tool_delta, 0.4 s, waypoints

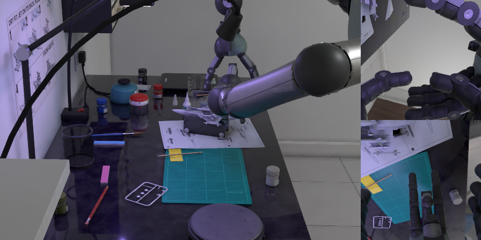R 155 542 1465, 7 97 -24, 98 -12 -18, 123, tips 0 -72 145, 23 70 147, 0 68 147, -23 69 148. L 161 535 1450, 22 18 96, -3 -98 19, 19, tips 0 19 129, 23 -102 129, 0 -17 131, -23 -101 131. Base. Camera 1476, 1 41 91, 100 -1 0

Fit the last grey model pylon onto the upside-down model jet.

R513479508502505471471t500514499i500483500m500483500r500485499 L498495474514505465499t500500499i500500500m500501500r500497497 B500500500
